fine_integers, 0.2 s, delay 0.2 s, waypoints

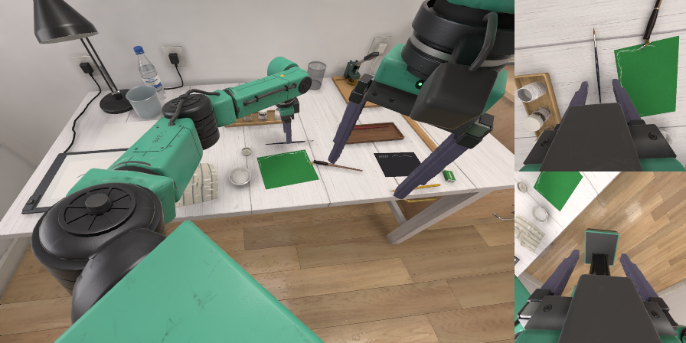R 329 36 338, 0 0 -100, 0 -100 0, 80. L 597 303 48, 12 -13 -98, -71 -70 1, 46. Camera 112 48 553, 46 38 -80, 63 -78 0
32903,3608,33789,31397,13,-30,8000,59729,30253,4818,28217,-11779,2412,4584

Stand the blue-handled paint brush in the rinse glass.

32882,3624,33802,31408,11,-17,8000,59739,30274,4485,28289,-11760,2484,2084
